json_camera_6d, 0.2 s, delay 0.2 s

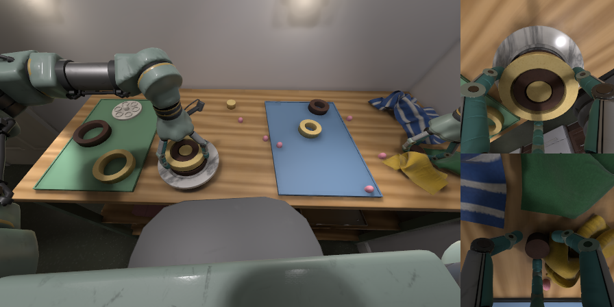R 677 -15 607, 0 58 81, -53 69 -49, 55, tips 0 -36 146, 31 18 147, -31 18 147. L -141 -9 515, 0 59 81, 98 16 -12, 118, tips 0 69 148, 59 -31 148, -58 -30 148. Base. Camera 509, 0 -58 -81
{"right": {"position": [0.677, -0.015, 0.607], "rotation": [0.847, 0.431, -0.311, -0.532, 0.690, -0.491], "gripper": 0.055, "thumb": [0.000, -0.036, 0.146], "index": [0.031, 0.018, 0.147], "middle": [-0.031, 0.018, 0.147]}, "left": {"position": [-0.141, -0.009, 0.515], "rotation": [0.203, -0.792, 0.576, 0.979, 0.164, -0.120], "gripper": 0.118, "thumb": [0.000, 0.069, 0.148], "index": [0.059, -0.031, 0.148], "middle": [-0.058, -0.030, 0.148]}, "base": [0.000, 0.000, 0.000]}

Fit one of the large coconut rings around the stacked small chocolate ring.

{"right": {"position": [0.676, -0.015, 0.608], "rotation": [0.847, 0.432, -0.310, -0.531, 0.690, -0.491], "gripper": 0.055, "thumb": [0.000, -0.036, 0.146], "index": [0.031, 0.018, 0.147], "middle": [-0.031, 0.018, 0.147]}, "left": {"position": [-0.141, -0.007, 0.518], "rotation": [0.204, -0.792, 0.575, 0.979, 0.165, -0.120], "gripper": 0.103, "thumb": [-0.001, 0.051, 0.149], "index": [0.043, -0.018, 0.149], "middle": [-0.043, -0.018, 0.149]}, "base": [0.000, 0.000, 0.000]}
